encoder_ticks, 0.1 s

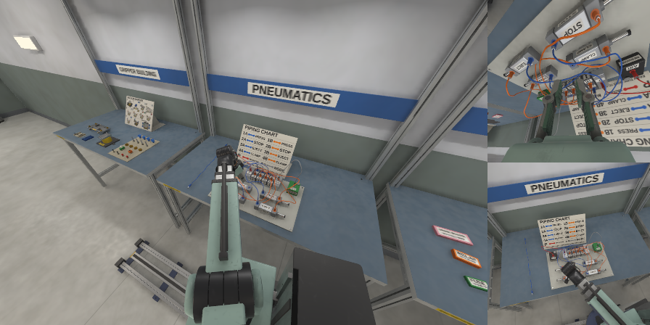R joints 70 95 24 24 -20 -85 62, 163 -538 178, -25 -28 -93, 75 -67 0, 24. Torso joints 712. Base. Camera -23 88 852, 20 -74 -65, -96 -27 0
2847,3132,24,24,1825,1083,2748,24,712,0,0,2048

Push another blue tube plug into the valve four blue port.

2867,3150,44,44,1925,1083,2527,24,712,0,0,2048
